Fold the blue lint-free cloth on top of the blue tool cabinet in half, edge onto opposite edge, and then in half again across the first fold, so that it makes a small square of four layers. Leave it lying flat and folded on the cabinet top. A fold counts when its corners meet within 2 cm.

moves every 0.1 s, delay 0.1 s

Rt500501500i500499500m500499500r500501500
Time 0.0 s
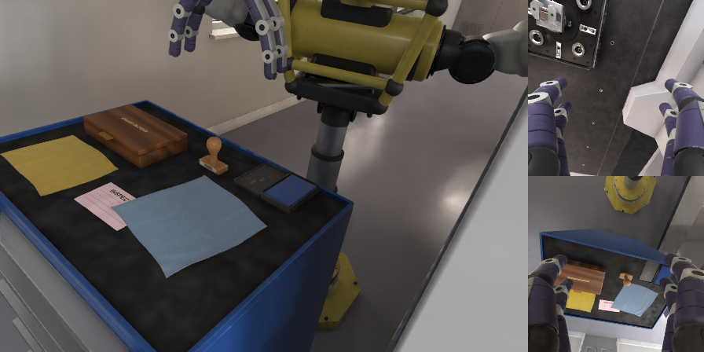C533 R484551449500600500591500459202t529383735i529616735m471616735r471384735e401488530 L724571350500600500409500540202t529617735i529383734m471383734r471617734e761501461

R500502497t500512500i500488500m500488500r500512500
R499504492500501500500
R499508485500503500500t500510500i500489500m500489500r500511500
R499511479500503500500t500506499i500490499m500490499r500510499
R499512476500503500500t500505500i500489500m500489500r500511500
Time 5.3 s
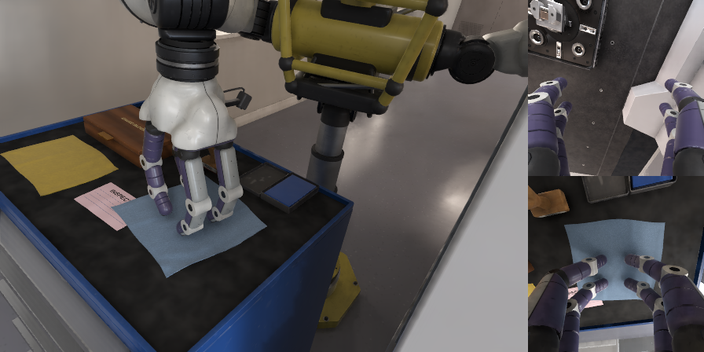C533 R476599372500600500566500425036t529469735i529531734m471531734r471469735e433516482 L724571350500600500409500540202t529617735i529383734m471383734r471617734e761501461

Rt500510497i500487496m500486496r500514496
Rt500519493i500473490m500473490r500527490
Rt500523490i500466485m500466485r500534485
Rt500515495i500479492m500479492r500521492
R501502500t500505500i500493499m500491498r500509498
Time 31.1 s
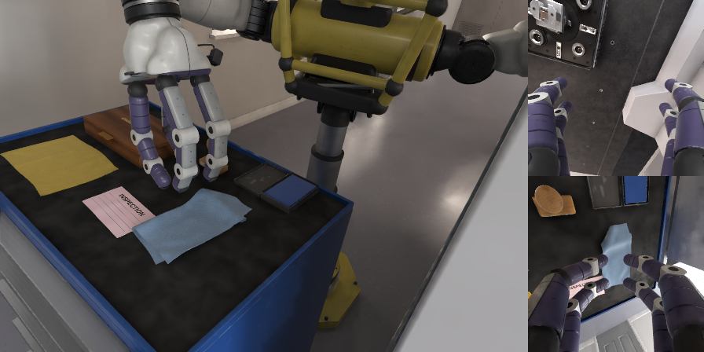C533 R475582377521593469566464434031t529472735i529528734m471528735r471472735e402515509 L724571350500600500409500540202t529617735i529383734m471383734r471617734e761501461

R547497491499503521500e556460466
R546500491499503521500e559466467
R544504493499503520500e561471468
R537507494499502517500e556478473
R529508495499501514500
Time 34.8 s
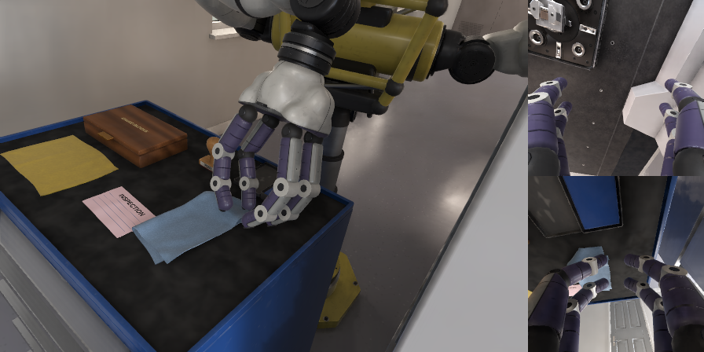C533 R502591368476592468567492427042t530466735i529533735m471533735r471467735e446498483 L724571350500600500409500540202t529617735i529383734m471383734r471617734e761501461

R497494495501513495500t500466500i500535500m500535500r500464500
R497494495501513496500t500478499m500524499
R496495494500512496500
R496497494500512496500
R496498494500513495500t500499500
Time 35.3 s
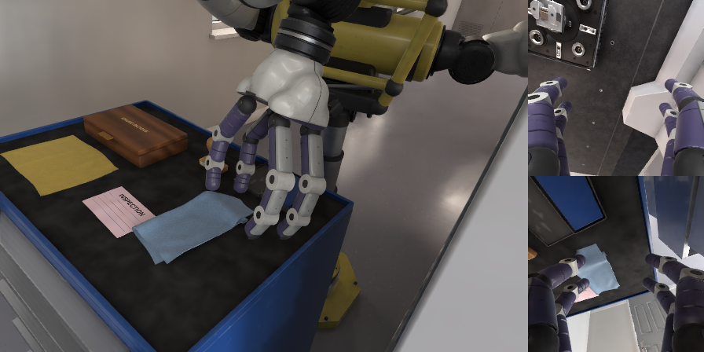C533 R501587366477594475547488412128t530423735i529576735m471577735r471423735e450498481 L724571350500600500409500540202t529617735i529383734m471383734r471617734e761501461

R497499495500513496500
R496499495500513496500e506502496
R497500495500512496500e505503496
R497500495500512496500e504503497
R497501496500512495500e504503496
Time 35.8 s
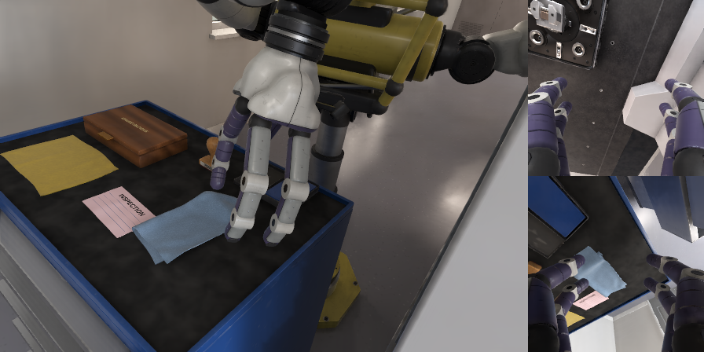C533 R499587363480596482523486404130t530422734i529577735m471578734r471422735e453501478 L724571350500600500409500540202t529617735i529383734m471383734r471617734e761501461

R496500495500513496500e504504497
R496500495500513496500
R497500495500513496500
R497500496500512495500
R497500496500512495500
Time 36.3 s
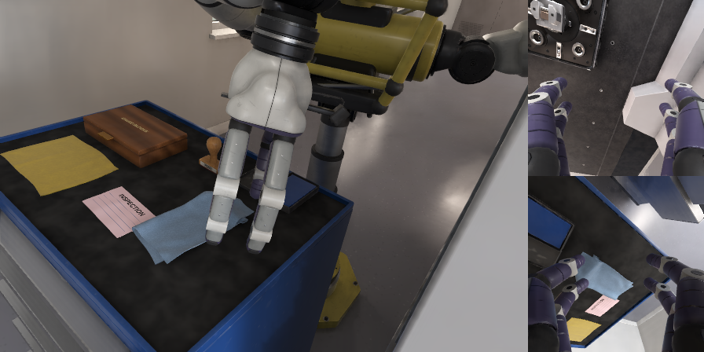C533 R498587361485598487497487401130t530422734i529577735m471578734r471422735e455504476 L724571350500600500409500540202t529617735i529383734m471383734r471617734e761501461

R496501495500512496500
R497501495500512496500
R497500496500513496500e502502499
R496500496500513496500e502502499
R496500496500512495500e500503499
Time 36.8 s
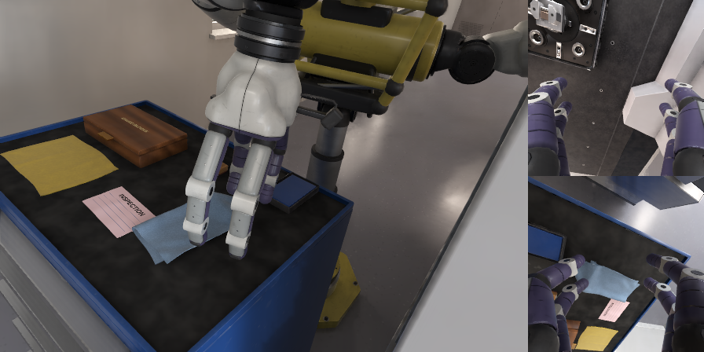C533 R496587359491599491472489405130t530422734i529577735m471578734r471422735e457507474 L724571350500600500409500540202t529617735i529383734m471383734r471617734e761501461

R496501496500512495500
R496501496500513496500
R496501495500513496500
R497501495500512495500
R496502495500512495500
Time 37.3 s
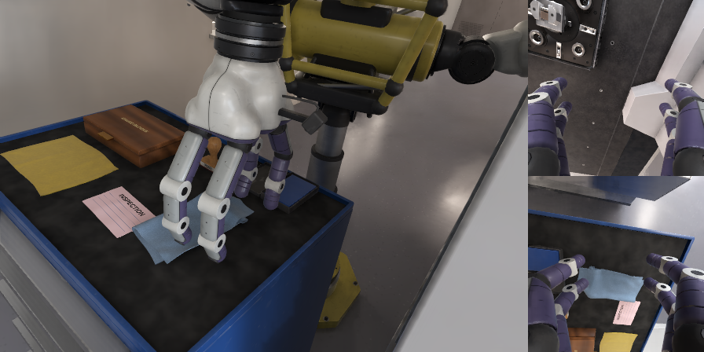C533 R495587357498600494449494414130t530422734i529577735m471578734r471422735e457510473 L724571350500600500409500540202t529617735i529383734m471383734r471617734e761501461

R496502496500513496500
R497502496500512496500
R498501497499510497500
R497501498499507497500
R499500499500503498500
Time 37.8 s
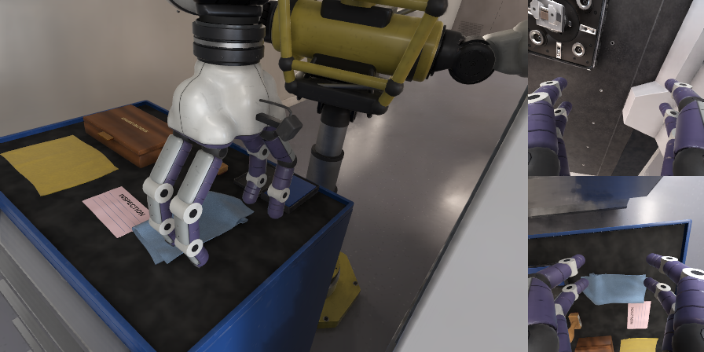C533 R494588354505600494430499428130t530422734i529577735m471578734r471422735e456513472 L724571350500600500409500540202t529617735i529383734m471383734r471617734e761501461

hold
R501500500
hold
hold
hold
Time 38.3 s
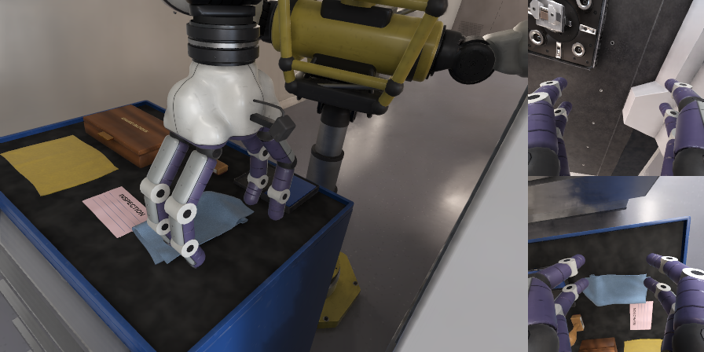C533 R493588354507600494428501430130t530422734i529577735m471578734r471422735e455513472 L724571350500600500409500540202t529617735i529383734m471383734r471617734e761501461

R499504499t500499500i500502500m500501500r500499500
R498509499
R498514499501500499500i500501500
R499516499
R500515499
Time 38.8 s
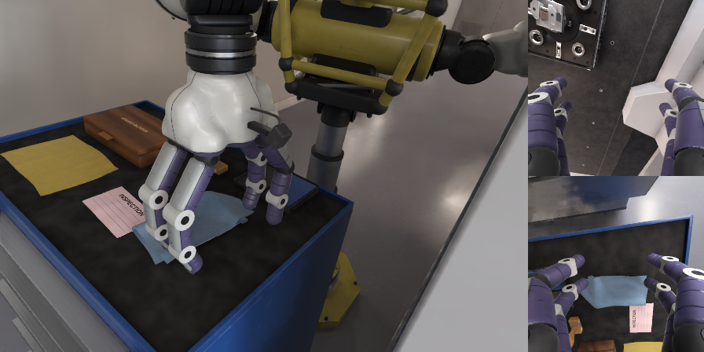C533 R493591354507600495428501430132t530421735i529579735m471578734r471422735e455515472 L724571350500600500409500540202t529617735i529383734m471383734r471617734e761501461

R500512500
R499508500
R500505500
R500505499
R501505499
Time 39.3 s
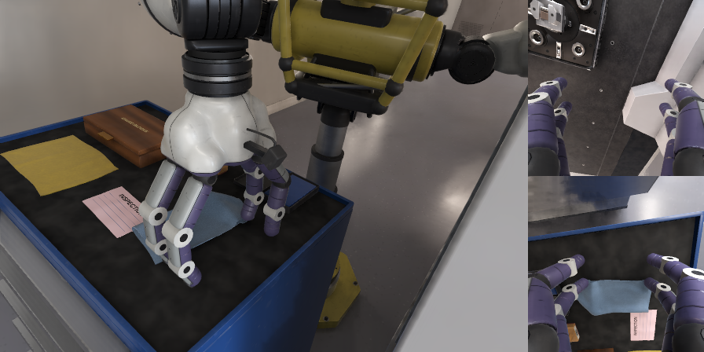C533 R492597354507600495428502430132t530421735i529579735m471578734r471422735e454519471 L724571350500600500409500540202t529617735i529383734m471383734r471617734e761501461

R501505500
R501505500
R500505500m500501501
hold
Rt500497500i500503500m500504501r500496500
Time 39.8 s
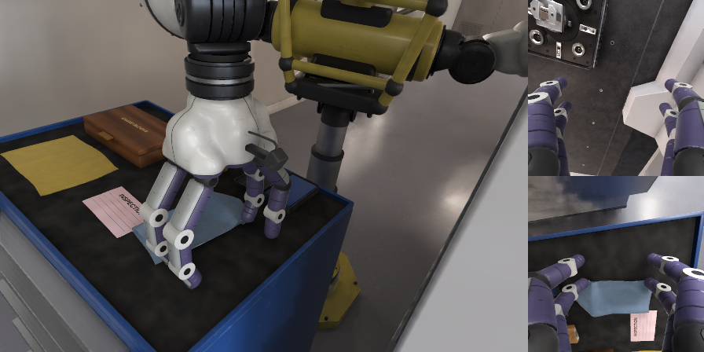C533 R493598354506600495428501430132t530421734i529579735m471578734r471422735e454519471 L724571350500600500409500540202t529617735i529383734m471383734r471617734e761501461

Rm500505501
Rt500498500r500495500
Rm500506501
Rt500497500i500503499m500509500r500495499
Ri500503500m500510500r500495500
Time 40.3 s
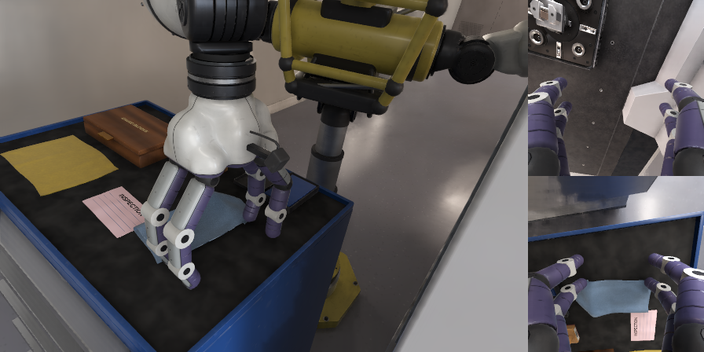C533 R493598354506600494428500430137t530419735i529581735m471579735r471418735e454519471 L724571350500600500409500540202t529617735i529383734m471383734r471617734e761501461

Rt500498500m500510500
Rm500508500r500497500
R500505500t500497500i500502500m500508500r500495500
Rt500497500i500502500
hold
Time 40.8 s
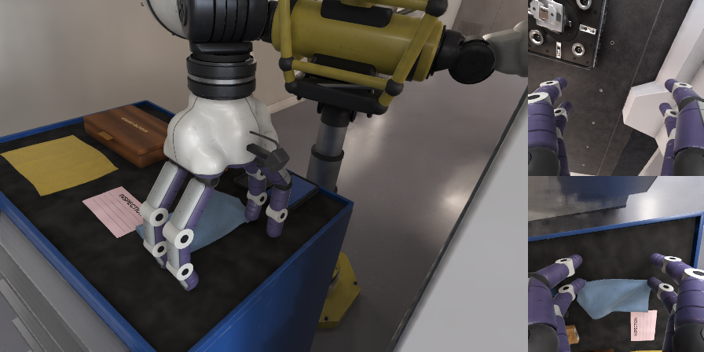C533 R493598354506600494428500430144t530415735i529585735m471587735r471412734e454519471 L724571350500600500409500540202t529617735i529383734m471383734r471617734e761501461

Rm500505499r500499500
Rm500504499
Rm500503499r500501500
R500505500m500501500
Rm500499500r500502500
Rm500498501
R500498500500500500500m500497501r500502500
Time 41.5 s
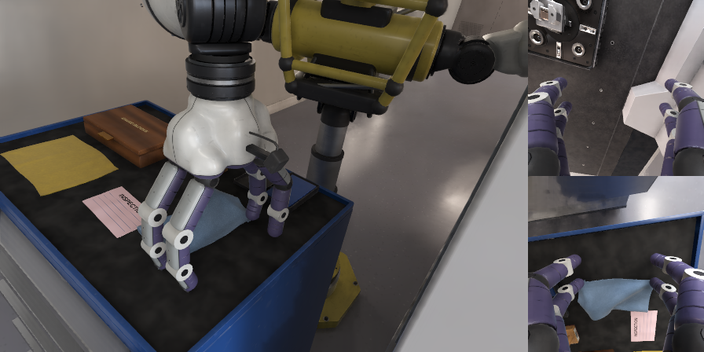C533 R493598354506600495428501430147t530414735i529586735m471591734r471411734e454519471 L724571350500600500409500540202t529617735i529383734m471383734r471617734e761501461

R500495500500500499500m500496501r500503500
R500492499500500498500t500510500i500489500m500487500r500513500
R499492500r500513500
R500493500t500509500i500489500m500488500r500513501
R501494500t500505500i500488500m500487500r500513500
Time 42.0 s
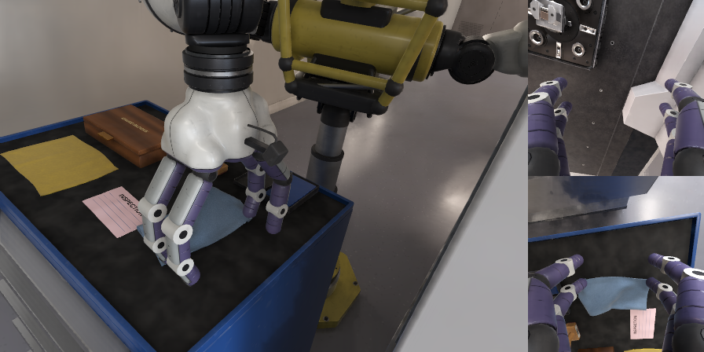C533 R492595354507600495428501430132t530421735i529578735m471580734r471421734e454518471 L724571350500600500409500540202t529617735i529383734m471383734r471617734e761501461

R501494500t500504500i500488500m500487500r500513500
R500494500t500505500i500488500m500488500r500512500
R499494500t500507500i500488500m500488500r500512500
R500495501t500510500i500488500m500488500r500512500
R500495501501500501500t500511500i500488500m500488500r500512500
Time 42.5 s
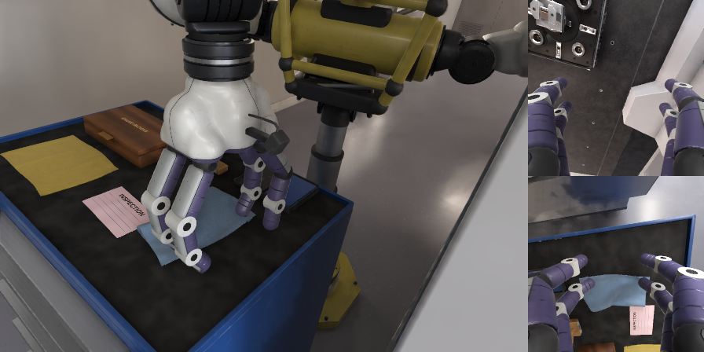C533 R493592354507600495428502430108t530429735i529562735m471563734r471439735e455517471 L724571350500600500409500540202t529617735i529383734m471383734r471617734e761501461

R499495501t500512500i500488500m500488500r500512500
R499495502t500512500i500488500m500488500r500512500
R498496503500500501500t500512500i500490500m500488500r500505500
R498495503500500502500t500512500i500494500m500495500r500505500
R498495503t500512500i500497500m500496500r500503500
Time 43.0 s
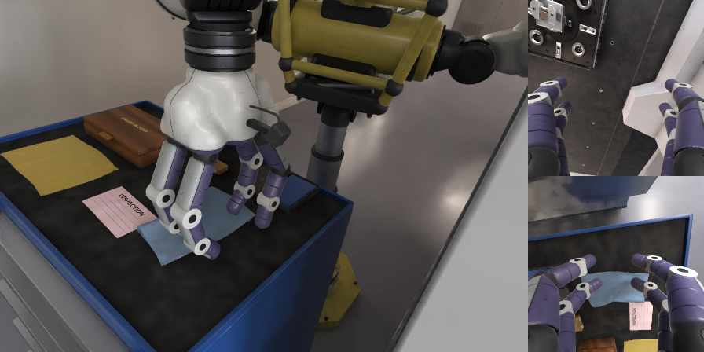C533 R492590355506600495428501430071t530447735i529544735m471545734r471456734e455516472 L724571350500600500409500540202t529617735i529383734m471383734r471617734e761501461

R498496504501500501500t500505499i500490498m500491498r500511498
R497497505501500501500t500504500i500499500m500498500r500502500
R497497506501500501500t500507499i500490498m500490498r500509498
R496497506501500501500t500502500i500504501m500503501r500496501
R495498506m500503501e497495502
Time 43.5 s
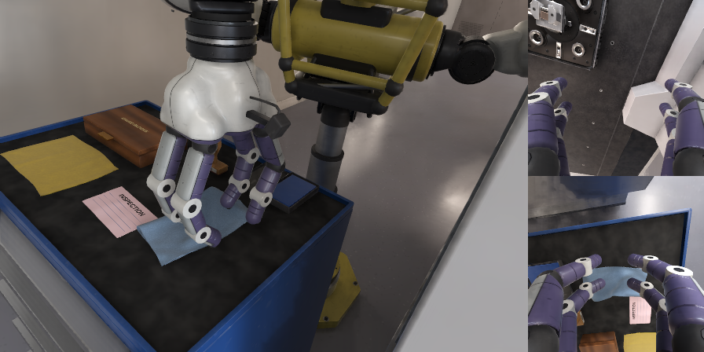C533 R491587357503600496428500431053t530459734i529537734m471538734r471463734e454513473 L724571350500600500409500540202t529617735i529383734m471383734r471617734e761501461

R495499506501500500500e497495502
R495499506501500500500
R495499506501500501500
R495500506
R496500506501500500500
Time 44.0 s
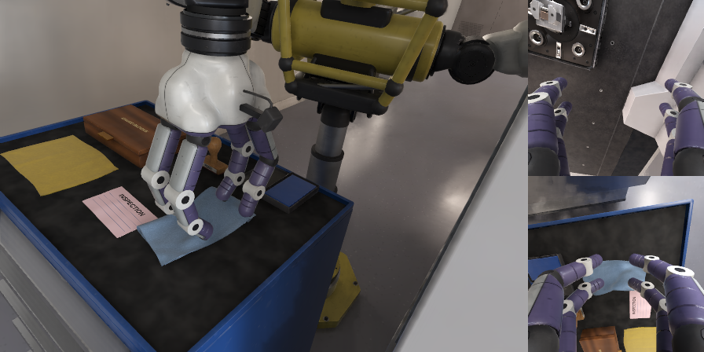C533 R488587360502600497428499431055t530459734i529540735m471540735r471459734e451511475 L724571350500600500409500540202t529617735i529383734m471383734r471617734e761501461

R495499506502500500500
R495499506
R495500506
R495500506501500501500
R495499506
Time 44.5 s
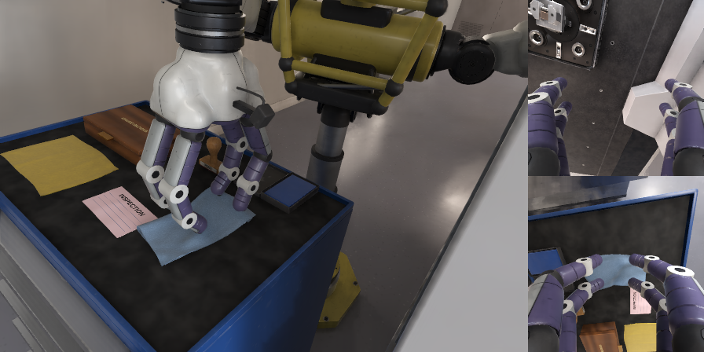C533 R485587363501600499428500430055t530459734i529540735m471540735r471459734e448510476 L724571350500600500409500540202t529617735i529383734m471383734r471617734e761501461

R496499506
R495500506
R494500506501500500500
R495500505
R497500504
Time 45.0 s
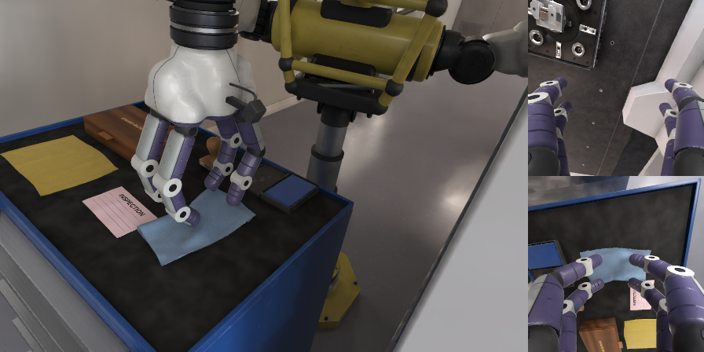C533 R482586366500600499428500431056t530459734i529540735m471540735r471459734e444509478 L724571350500600500409500540202t529617735i529383734m471383734r471617734e761501461

R498500503
hold
hold
hold
R497500497t500504500i500495500m500496500r500505500
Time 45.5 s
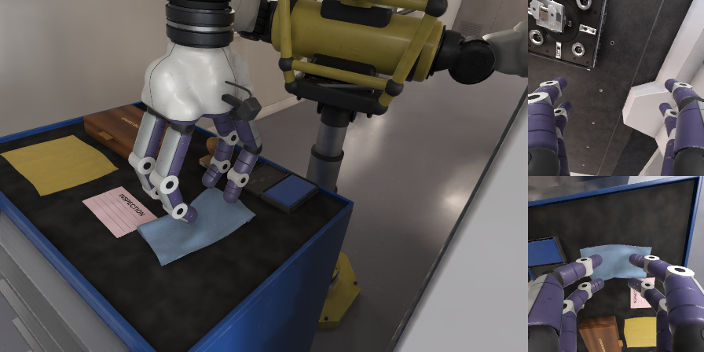C533 R481586368500600500428500430056t530459734i529540735m471540735r471459734e442509479 L724571350500600500409500540202t529617735i529383734m471383734r471617734e761501461

R491499492
R486500487i500496500m500496500
R483504484t500502500i500495499m500495499r500504499
R484512485500500501500t500507498i500488497m500488497r500511497
R488519490t500502500i500496499m500496499r500504499
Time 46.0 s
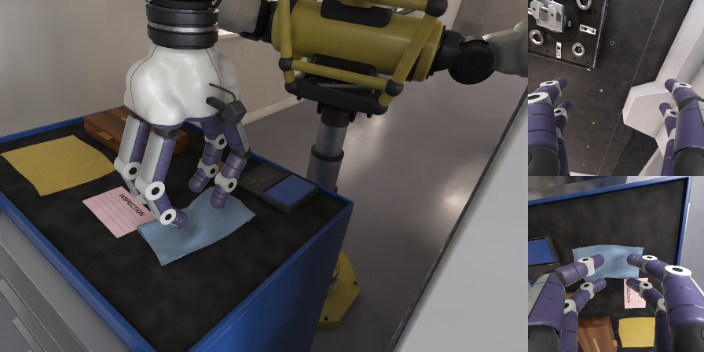C533 R476586363501600500428501430047t530463734i529535735m471536734r471464734e446513476 L724571350500600500409500540202t529617735i529383734m471383734r471617734e761501461

R494519494t500499501i500503501m500503501r500497501
R498516498
R500511499
R500508500
R500507500i500501500
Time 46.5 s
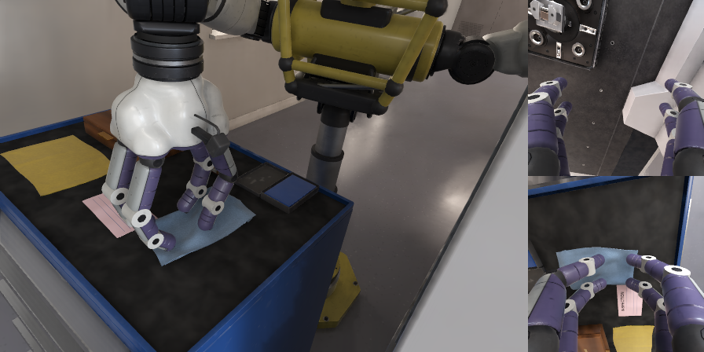C533 R473595360500600501428501430045t530464735i529535735m471535734r471465734e447518474 L724571350500600500409500540202t529617735i529383734m471383734r471617734e761501461

R500507500
R500507500
R500507500
R500507500
R501508500
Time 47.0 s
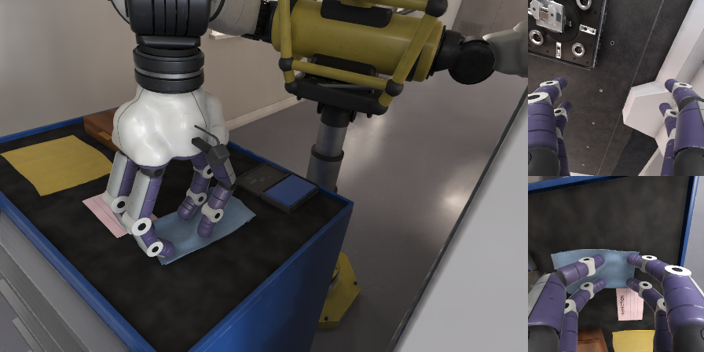C533 R473598359500600500428500430045t530464735i529535734m471535734r471464734e446520474 L724571350500600500409500540202t529617735i529383734m471383734r471617734e761501461

Rt500505500i500496500m500496500r500504500
R500507500
Rt500505500i500496500r500504500
Rt500504500i500496500m500496500r500504500
Ri500496500r500504500
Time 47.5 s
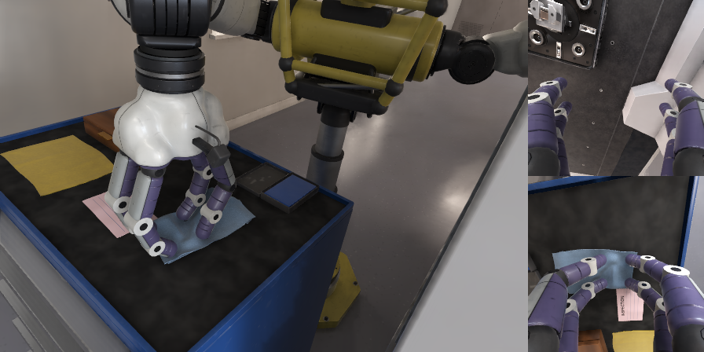C533 R473598360500600500428500430037t530469734i529532734m471532734r471468734e445520474 L724571350500600500409500540202t529617735i529383734m471383734r471617734e761501461

R500508500t500499500i500501500m500501500r500499500
Rt500508498i500489497m500489497r500512497
R499507500t500517494i500477492m500477492r500523492
Rt500524491i500467487m500467487r500533487
R499505500t500519493i500473489m500473489r500527489
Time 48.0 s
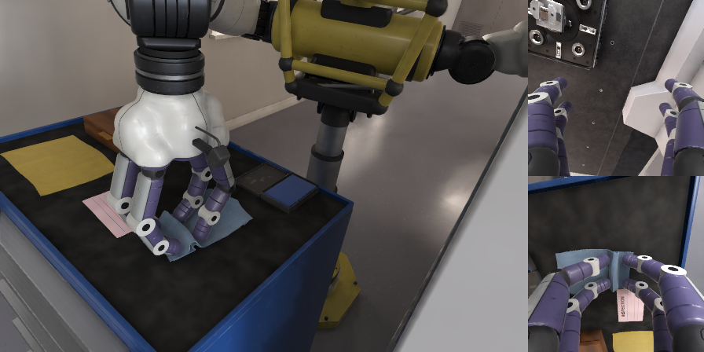C533 R473599360500600500428500430016t530479732i529520731m471521731r471480731e445520474 L724571350500600500409500540202t529617735i529383734m471383734r471617734e761501461

R500504500t500514496i500480492m500480492r500520492
R500505500t500513496i500482493m500481493r500519493
R499506500t500511496i500483493m500483493r500517493
Rt500508497i500486495m500487495r500513495
Rt500514495i500479491m500479491r500521491
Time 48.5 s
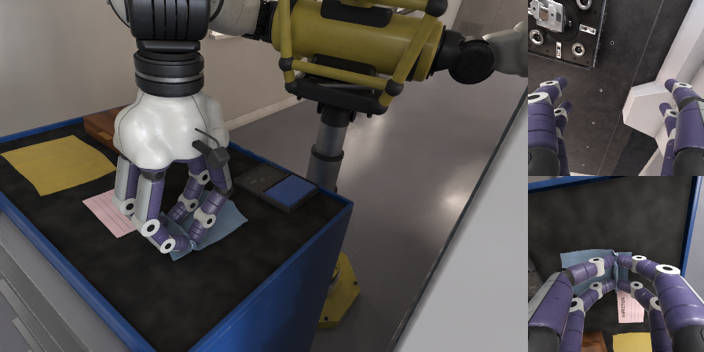C533 R473600360501600499428500430000t529487730i529513729m471513729r471487730e444520474 L724571350500600500409500540202t529617735i529383734m471383734r471617734e761501461

R499507499t500515494i500477490m500477490r500523490
Ri500476489m500476489r500524489
Rt500516493i500475489
Rm500475489
hold
Rr500525489
R499508500t500517493
Rr500525488
R500499499500500500500i500475488
R499493499500500501500i500474488m500474488r500526488
R500484501t500518492
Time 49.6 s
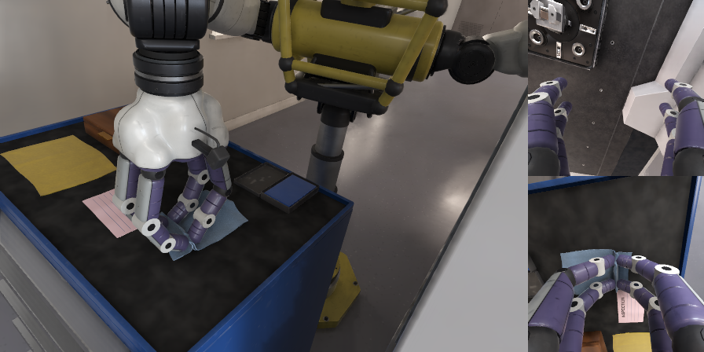C533 R473599360501600500428501430000t529487731i529513730m471513730r471487731e444521474 L724571350500600500409500540202t529617735i529383734m471383734r471617734e761501461

R505469505500500502500
R509459509499500502500i500473487r500527487e503474507
R515454513498500503500m500473487e500468512
R520454518497500504500e497466515
R526457523497500503500t500519491e496466516
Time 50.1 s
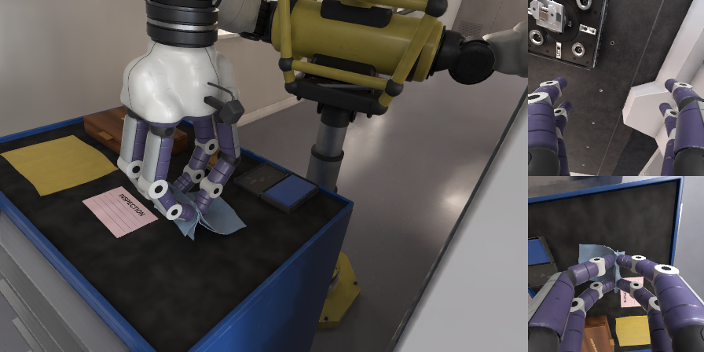C533 R476583363498600497428496430000t529487732i529513731m471512731r471487731e445510478 L724571350500600500409500540202t529617735i529383734m471383734r471617734e761501461

R530461528498500503500
R532468530499500502500
R534476530499500502500
R532485528500500501500e500481512
R527491525501500500500
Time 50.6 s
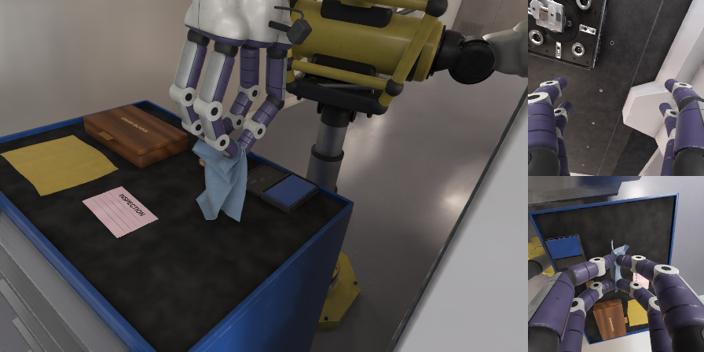C533 R491564377490599490429486431000t529487732i529513731m471512731r471487731e441494488 L724571350500600500409500540202t529617735i529383734m471383734r471617734e761501461

R520496519501500499500
R513500512
R506501505
R502501501
hold
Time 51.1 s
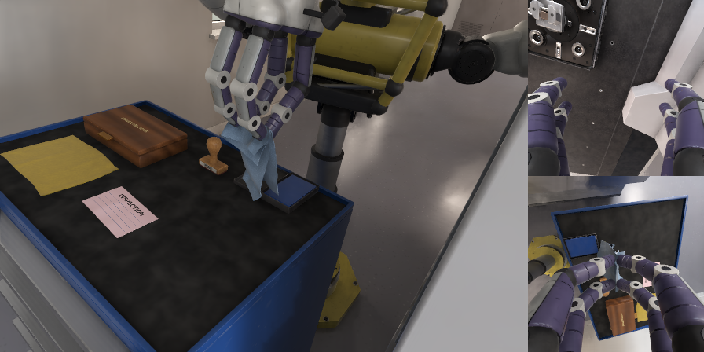C533 R500561386489599489429484431000t529487732i529513731m471512731r471487731e441489491 L724571350500600500409500540202t529617735i529383734m471383734r471617734e761501461

hold
hold
R500500500501500500500
hold
hold
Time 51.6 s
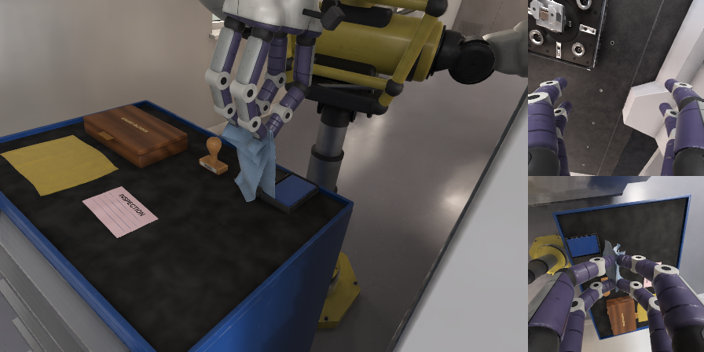C533 R500562386490599490429486431000t529487732i529513731m471512731r471487731e441490490 L724571350500600500409500540202t529617735i529383734m471383734r471617734e761501461

hold
R500500500
hold
hold
hold
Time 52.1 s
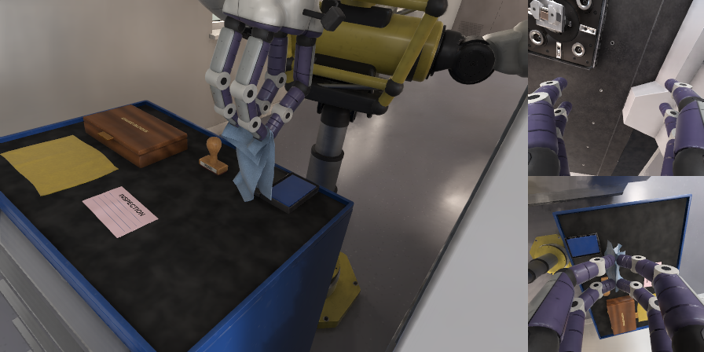C533 R501562386490599491429486431000t529487732i529513731m471512731r471487731e441490490 L724571350500600500409500540202t529617735i529383734m471383734r471617734e761501461

hold
hold
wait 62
R496506495499500501500
R490514489498500501500
R482524482498500502500
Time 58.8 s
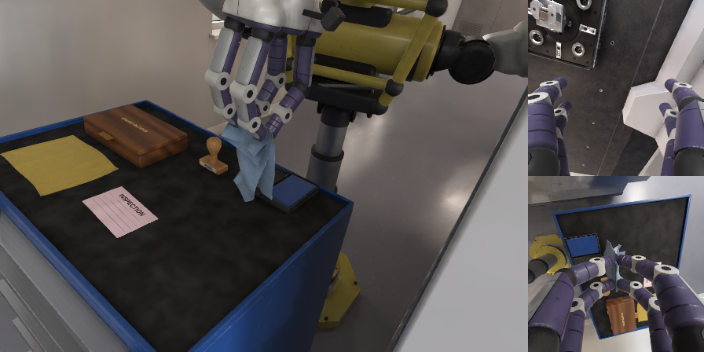C533 R500562386490599490429486431000t529487732i529513731m471512731r471487731e441490490 L724571350500600500409500540202t529617735i529383734m471383734r471617734e761501461

R475529477498500502500e497514493
R471526473498500502500e498514493
R468521470497500503500e499514493
R464512467496500503500e500512493
R463507467496500503500e502511493
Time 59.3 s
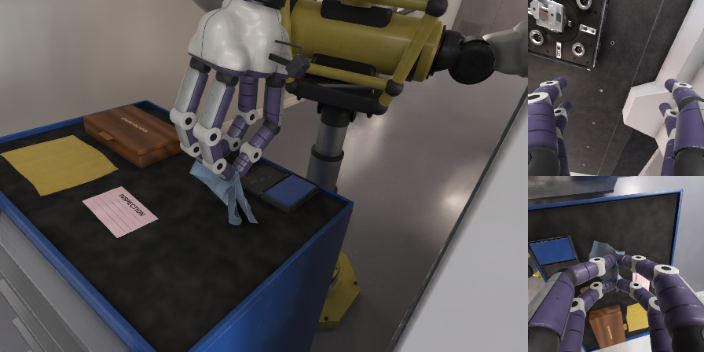C533 R487575372486598488429482432000t529487732i529513731m471512731r471487731e441498485 L724571350500600500409500540202t529617735i529383734m471383734r471617734e761501461

R462500466495500503500e504509493
R464497466495500504500e508508492
R464489467495500505500e512504492
R467481469494500506500e514501493
R473473475e516497494
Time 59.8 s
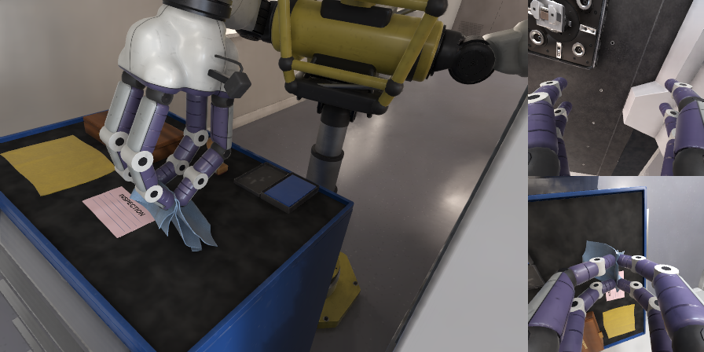C533 R468575354483597484430476432000t529487732i529513731m471512731r471487731e446504480 L724571350500600500409500540202t529617735i529383734m471383734r471617734e761501461

R478470480496500504500
R485473486
R492482491497500503500
R497491495
R499496498
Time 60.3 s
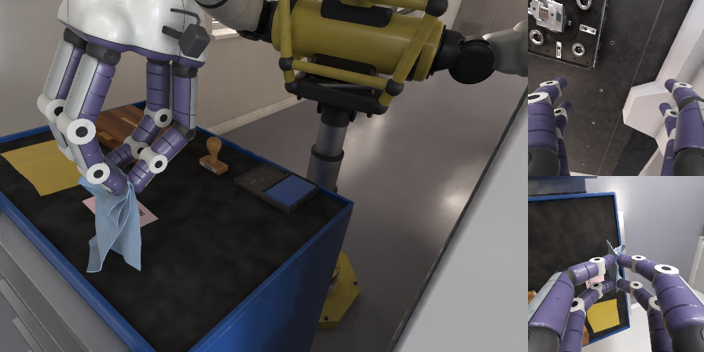C533 R458563344480596480431472433000t529487732i529513731m471512731r471487731e456504476 L724571350500600500409500540202t529617735i529383734m471383734r471617734e761501461

hold
hold
hold
hold
hold
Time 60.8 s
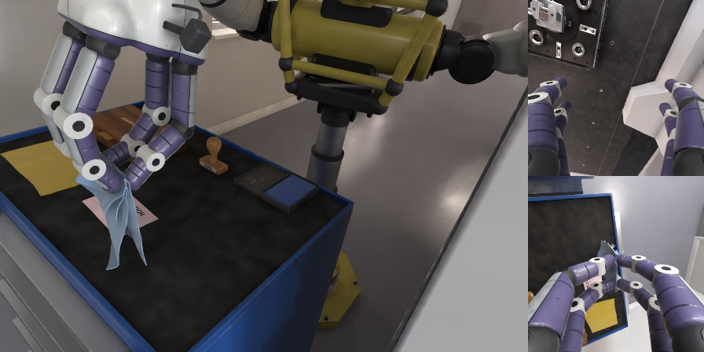C533 R457562344478595478432469434000t529487732i529513731m471512731r471487731e455504476 L724571350500600500409500540202t529617735i529383734m471383734r471617734e761501461

hold
hold
hold
hold
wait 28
R501504500499500501500
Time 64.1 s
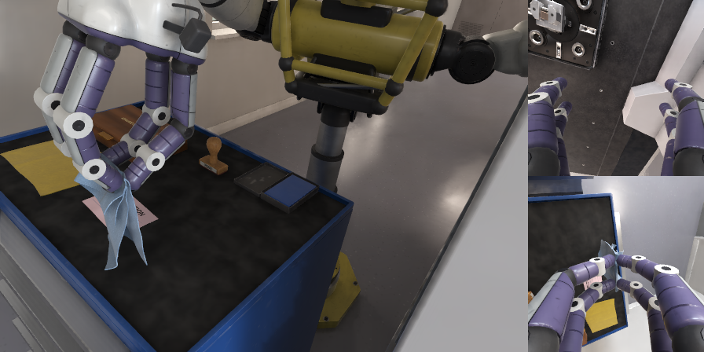C533 R457562344478595478432469434000t529487732i529513731m471512731r471487731e455503476 L724571350500600500409500540202t529617735i529383734m471383734r471617734e761501461

R502509501499500502500
R504511504499500502500
R507512507498500501500
R514514514498500502500e480491515
R520517519497500503500e480488516
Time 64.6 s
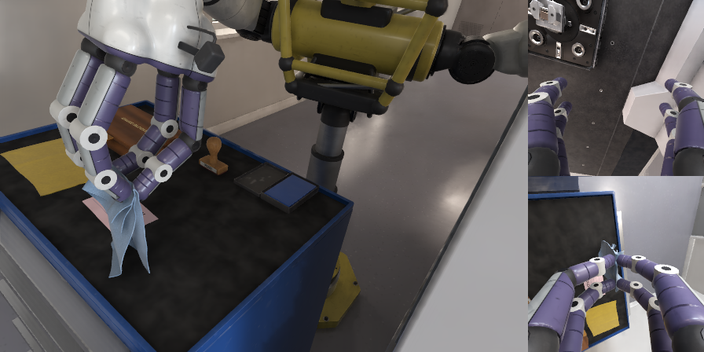C533 R460567346475594476433465435000t529487732i529513731m471512731r471487731e450503479 L724571350500600500409500540202t529617735i529383734m471383734r471617734e761501461

R526521523497500503500e481488516
R528525525497499503500e483490515
R531529527497499503500e487491513
R531532529497500503500
R532532529497500503500
